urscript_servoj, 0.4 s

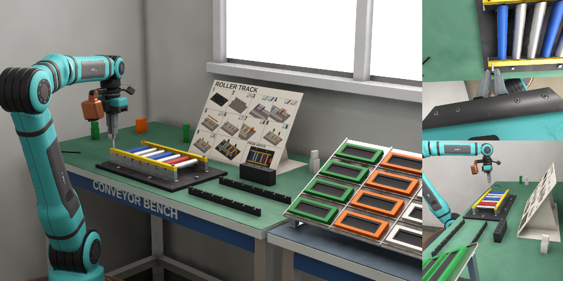R joints -46 -26 123 0 83 -161, 290 234 950, 0 0 -100, 46 -89 0, 9. Base. Camera -496 -1936 1508, 46 85 -25, 88 -48 -1
servoj([-0.7966, -0.4601, 2.1476, -0.0008, 1.4543, -2.8178])
rq_move(234)
set_base([0.000, 0.000, 0.0000])

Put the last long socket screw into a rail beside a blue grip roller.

servoj([-0.7958, -0.4583, 2.1645, -0.0008, 1.4351, -2.8188])
rq_move(254)
set_base([0.000, 0.000, 0.0001])
